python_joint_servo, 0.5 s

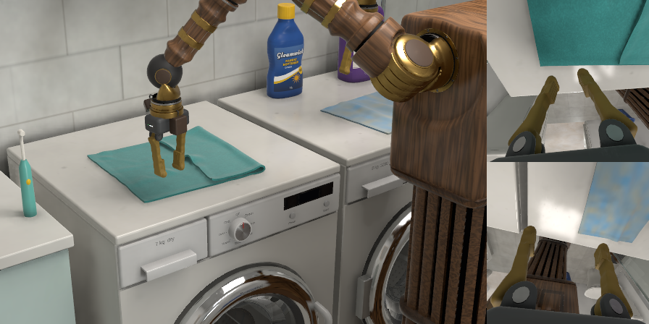R joints 118 18 70 100 114 76 -105, 427 -36 1036, 0 0 -100, 0 -100 0, 100. L joints 134 25 -34 92 16 -39 -43, 395 549 927, 0 0 -100, 17 -98 0, 34. Torso joints 404. Camera -969 1356 1628, 74 -54 -40, -59 -81 0
right.servo_j([2.056, 0.311, 1.227, 1.752, 1.989, 1.323, -1.833])
right.gripper.move(0.100)
left.servo_j([2.342, 0.434, -0.596, 1.603, 0.278, -0.676, -0.749])
left.gripper.move(0.034)
torso.move(0.404)

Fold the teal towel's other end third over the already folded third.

left.servo_j([2.230, 0.564, -0.516, 1.417, 0.182, -0.694, -0.939])
